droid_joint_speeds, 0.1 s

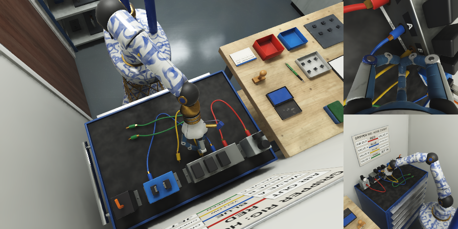R joints 24 33 44 92 -49 37 102, 681 60 49, 56 -1 -83, 41 -86 29, 2, tips 0 -9 134, 7 4 129, -7 8 135. Torso joints 489. Base. Camera 767 -82 786, -33 13 -94, 40 92 -1

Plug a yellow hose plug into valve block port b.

[-0.10, -0.06, -0.14, 0.11, -0.18, -0.23, 0.24, 1.00, 0.000, 0.000, 0.000, 0.000, 0.000, 0.000, 0.000, 0.000, 0.000, 0.000, 0.000, 0.000, 0.00]
